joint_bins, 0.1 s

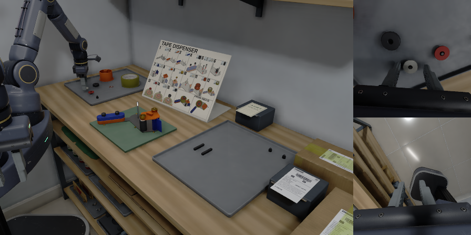R joints -67 17 -104 103 0 69 34, 336 -399 231, 0 0 -100, -94 -34 0, 30. L joints 59 19 -16 105 -1 38 -63, 176 583 28, 0 0 -100, 15 -99 0, 48. Torso joints 480. Base. Camera 664 -846 607, 0 88 -47, 100 0 0

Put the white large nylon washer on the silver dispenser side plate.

128 128 128 128 128 128 128 69 128 128 128 128 128 128 128 104 128 128 128 128
